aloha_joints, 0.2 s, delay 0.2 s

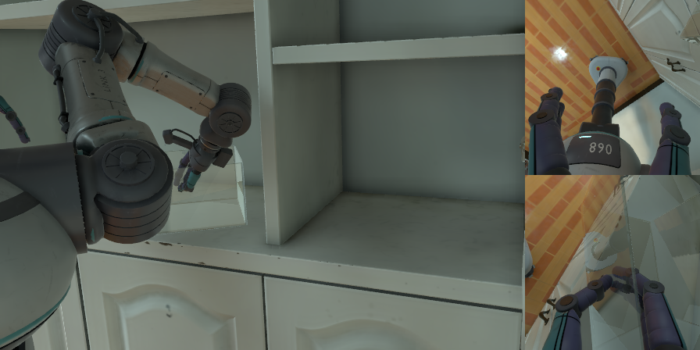R joints 132 -11 -64 121 -88 87 84, 320 -296 110, 57 37 -73, 82 -22 53, 0, tips 0 -5 94, 8 5 97, -8 2 96. L joints 132 5 86 79 131 98 -15, 275 -25 220, 0 0 -100, 0 -100 0, 83, tips 0 50 96, 8 -49 97, -8 -49 97. Torso joints 405. Camera -533 -137 323, 92 -32 -23, -34 -94 -5
[2.299, 0.088, 1.505, 1.378, 2.284, 1.707, -0.255, 1.00, 0.000, 0.050, 0.096, 0.008, -0.049, 0.097, -0.008, -0.049, 0.097, 2.311, -0.189, -1.123, 2.120, -1.535, 1.514, 1.460, 0.00, 0.000, -0.005, 0.094, 0.008, 0.005, 0.097, -0.008, 0.002, 0.096, 0.405]

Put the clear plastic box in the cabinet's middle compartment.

[2.299, 0.090, 1.505, 1.380, 2.285, 1.707, -0.255, 1.00, 0.000, 0.050, 0.096, 0.008, -0.049, 0.097, -0.008, -0.049, 0.097, 2.241, -0.223, -1.081, 1.957, -1.327, 1.300, 1.824, 0.00, 0.000, 0.022, 0.071, 0.008, -0.024, 0.074, -0.008, -0.020, 0.079, 0.404]
